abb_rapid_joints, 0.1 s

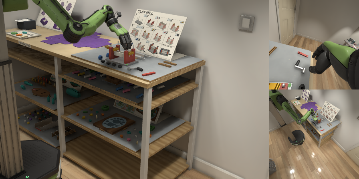R joints 6 46 105 -112 107, 419 -519 157, 19 -18 -97, -33 -94 11, 35, tips 15 22 124, 21 72 126, 4 72 125, -12 73 122. Torso joints 818. Base. Camera -1033 -1650 652, 75 55 -38, 60 -80 3
MoveAbsJ [6.3,45.7,104.9,-112.0,107.4], vmax, fine, tool0;
g_MoveTo 34.8;
Set_thumb [15.2,21.9,123.8];
Set_index [21.0,71.7,125.6];
Set_middle [3.9,71.8,125.2];
Set_ring [-12.4,72.8,121.7];
Set_torso [818.0];
Set_base [0.0,0.0,0.0];

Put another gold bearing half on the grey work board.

MoveAbsJ [6.1,45.8,105.2,-111.8,107.2], vmax, fine, tool0;
g_MoveTo 35.5;
Set_thumb [15.3,21.8,123.8];
Set_index [21.0,71.9,125.7];
Set_middle [3.9,72.1,125.7];
Set_ring [-12.4,73.2,121.7];
Set_base [-12.8,-0.7,6.4];
